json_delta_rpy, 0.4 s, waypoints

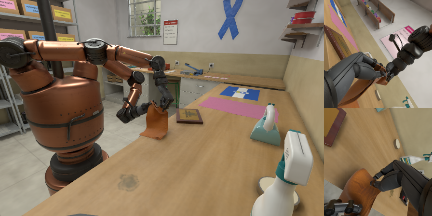R 565 169 970, -23 -21 -95, 97 -14 -20, 0, tips 12 28 105, 15 38 104, 5 38 53, -8 36 47. L 489 185 988, 76 -39 52, -44 -90 -2, 0, tips 11 -31 106, 21 -41 105, 6 -44 107, -8 -36 47. Camera 932 -417 1246, -50 79 -36, 84 54 2

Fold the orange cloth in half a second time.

{"right": {"position": {"x": 2.9, "y": -3.2, "z": -3.4}, "rotation": {"roll": 3.6, "pitch": 0.0, "yaw": 1.0}, "thumb": {"thumb_x": 3.2, "thumb_y": 22.8, "thumb_z": -9.1}, "index": {"index_x": 3.9, "index_y": -20.1, "index_z": -11.0}, "middle": {"middle_x": 0.0, "middle_y": 0.0, "middle_z": -0.1}, "ring": {"ring_x": 0.0, "ring_y": 0.0, "ring_z": -0.1}}, "left": {"position": {"x": 1.5, "y": -5.4, "z": -3.8}, "rotation": {"roll": 10.8, "pitch": 1.9, "yaw": -0.3}, "thumb": {"thumb_x": 3.4, "thumb_y": -24.8, "thumb_z": -9.7}, "index": {"index_x": -3.9, "index_y": 9.5, "index_z": -4.3}, "middle": {"middle_x": -2.5, "middle_y": 13.2, "middle_z": -7.0}, "ring": {"ring_x": 0.0, "ring_y": 0.0, "ring_z": -0.1}}}
